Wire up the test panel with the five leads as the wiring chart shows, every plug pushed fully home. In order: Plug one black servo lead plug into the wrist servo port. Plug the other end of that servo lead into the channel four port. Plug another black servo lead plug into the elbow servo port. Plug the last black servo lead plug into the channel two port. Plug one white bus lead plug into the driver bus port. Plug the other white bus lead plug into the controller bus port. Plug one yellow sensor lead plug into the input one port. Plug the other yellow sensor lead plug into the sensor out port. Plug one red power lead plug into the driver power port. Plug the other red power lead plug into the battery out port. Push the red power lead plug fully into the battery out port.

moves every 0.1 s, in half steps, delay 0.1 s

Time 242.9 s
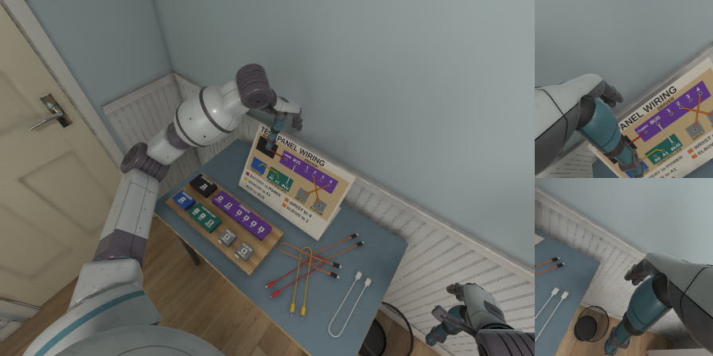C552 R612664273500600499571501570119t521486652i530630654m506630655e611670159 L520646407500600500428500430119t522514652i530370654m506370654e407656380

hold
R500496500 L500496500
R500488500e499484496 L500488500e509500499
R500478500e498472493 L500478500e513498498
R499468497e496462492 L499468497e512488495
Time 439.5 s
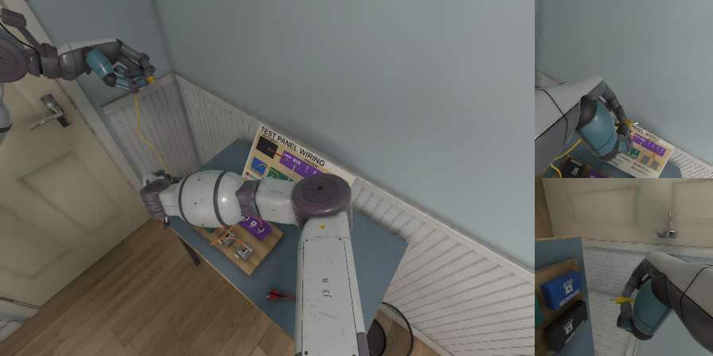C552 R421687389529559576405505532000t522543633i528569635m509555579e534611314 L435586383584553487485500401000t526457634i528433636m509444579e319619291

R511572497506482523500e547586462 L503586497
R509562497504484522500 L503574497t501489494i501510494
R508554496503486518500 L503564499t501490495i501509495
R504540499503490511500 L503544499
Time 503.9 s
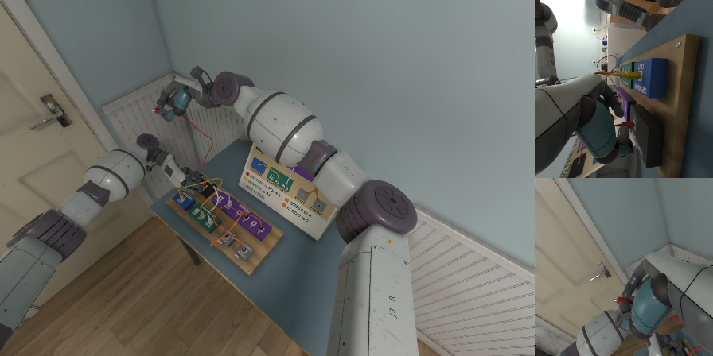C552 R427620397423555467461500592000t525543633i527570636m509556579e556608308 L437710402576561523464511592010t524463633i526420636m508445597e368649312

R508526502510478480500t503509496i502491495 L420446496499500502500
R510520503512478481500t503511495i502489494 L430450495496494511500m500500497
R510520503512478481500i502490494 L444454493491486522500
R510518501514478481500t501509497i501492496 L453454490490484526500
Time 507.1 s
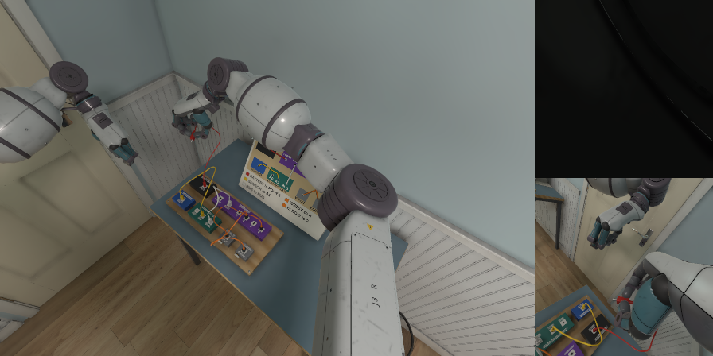C552 R446643399493600496403494524000t526543633i527570636m509556579e546601312 L390653382500600501418500558010t524463633i526421636m508445593e327614302

R518512497521478498500
R518512495521478500500
R521512494523478501500 L500500500
R519510493523478501500
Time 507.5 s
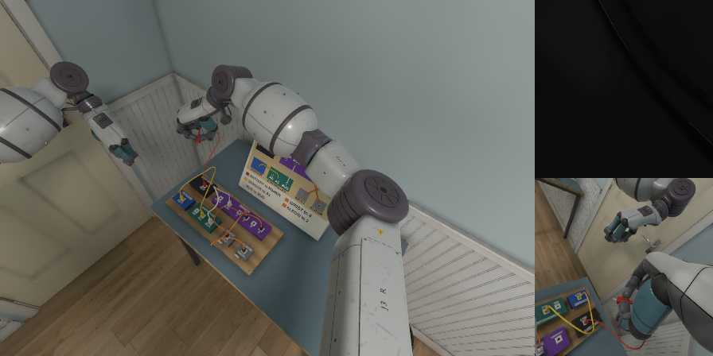C552 R450646399494599512400493506000t526543633i527570636m509556579e552603310 L390653383500600500418500557010t524463633i526421636m508445593e328614303

R517512493522478503500
R516514495522478505500
R518516495522478505500
R517514493522478505500
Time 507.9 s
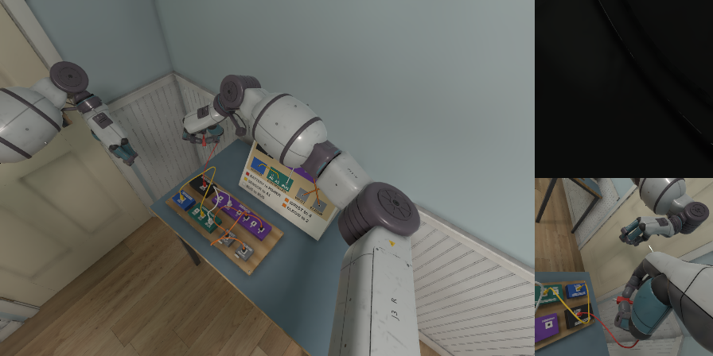C552 R453648398489595528401492488000t526543633i527570636m509556579e558609307 L390653382500600500418500558010t524463633i526421636m508445593e328614303

R517514493521478506500e529526480
R517516493520478508500
R517516493520478508500t501509496i502491495
R517516493520478510500i502492496
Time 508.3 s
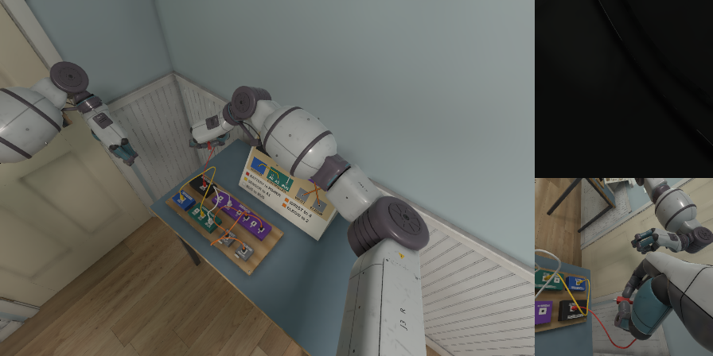C552 R457651397478589541405490470000t526543633i527570636m509556579e564615302 L390653382500600500418500558010t524463633i526421636m508445593e328614303

R515516492520478510500t501510496i502490495
R515518492520480510500t501509496i501491495
R513518491519480512500t501508497i501492496
R511520491519478514500
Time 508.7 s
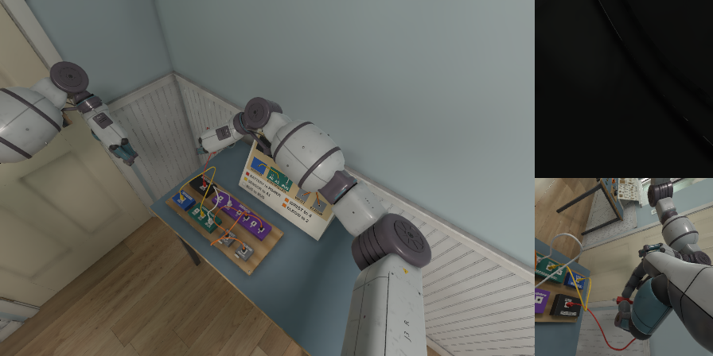C552 R460654395464579550412489454000t526543633i527570636m509556579e568624297 L390653383500600500418500558010t524463633i526421636m508445593e328614303

R511520493519478514500
R510522495516478515500t501510495i502490494
R511522493516478515500t501508496i501492495e495536484
R509522492516478515500t501510495i502490494e492534485
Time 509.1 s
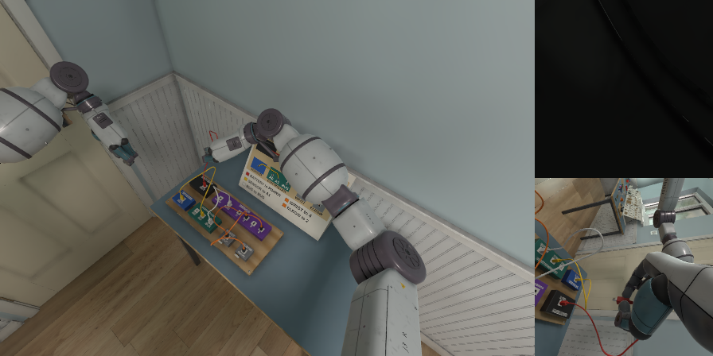C552 R461658394448567552422488438000t526543633i527570636m509556579e568634293 L390653383500600500418500558010t524463633i526421636m508445593e328614303

R506522494516480517500t501510496i502491495e487534488
R503530490512482514500t501509496
R503534490509484511500i501492496
R500534492i501492496
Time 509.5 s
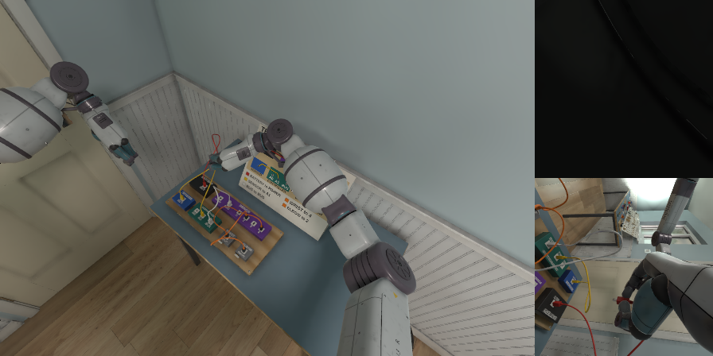C552 R462662392432554550434487426000t526543633i528570635m509556579e566642290 L390653382500600500418500558010t524463633i526421636m508445593e328614303

R498534493501498503500
R497518495
hold
hold
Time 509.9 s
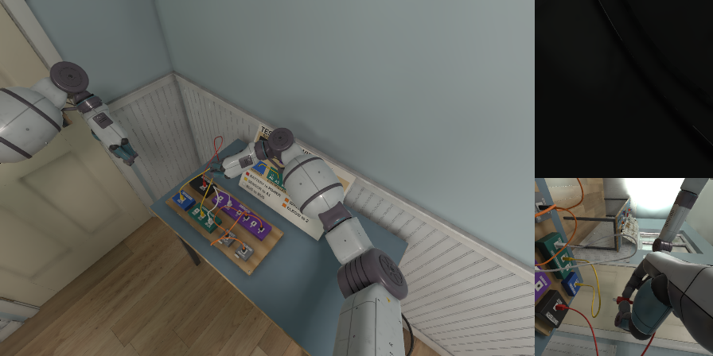C552 R462668390428550549438487423000t526543633i527570636m509556579e564646288 L390653383500600500418500558010t524463633i526421636m508445593e328614303

hold
hold
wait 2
R500502500
hold
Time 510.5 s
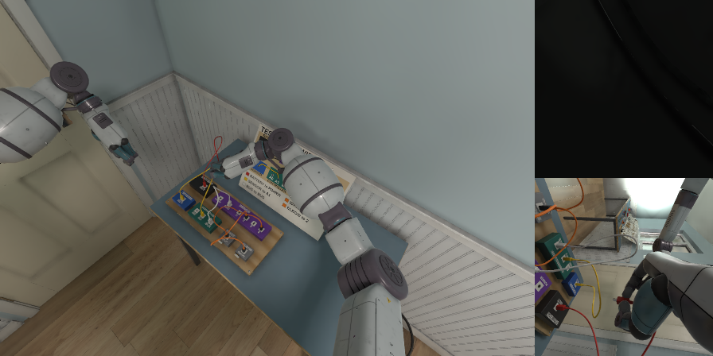C552 R462668390429550549438487423000t526543633i527570636m509556579e564646288 L390653383500600500418500558010t524463633i526421636m508445593e328614303

hold
hold
R500518500501500498500
R500540500501502498500
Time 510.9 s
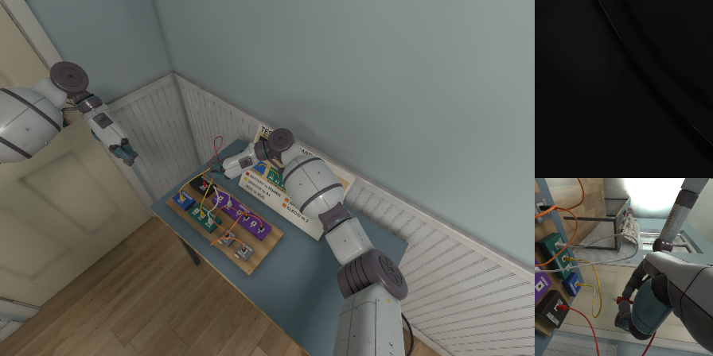C552 R462669390429551549438487423000t526543633i527570636m509556579e564646288 L390653383500600500418500558010t524463633i526421636m508445593e328614303

R498562499501504498500e495520490
R496570501503504497500e493522489
R494574498503504497500e490526486
R493576496501506496500i502491495e488526486
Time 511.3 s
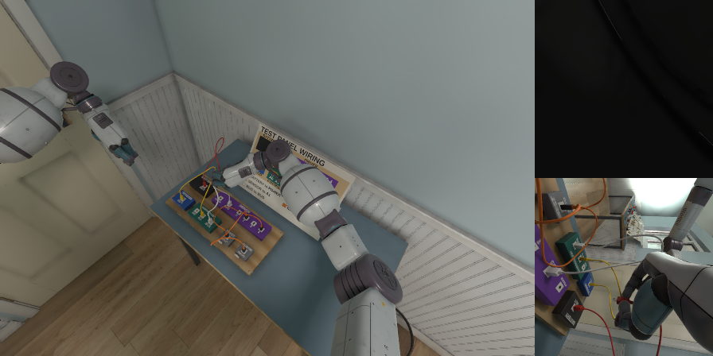C552 R461683390431551551436489424000t526543633i527570636m509556579e562650286 L390653383500600500418500558010t524463633i526421636m508445593e328614303

R492574498502506494500t500509496e488526486 L500500500
R491574495502504494500t500510496i502490495e485526487
R492574493501504496500t500509496e485526487
R491566495501506496500i501491495e487522488
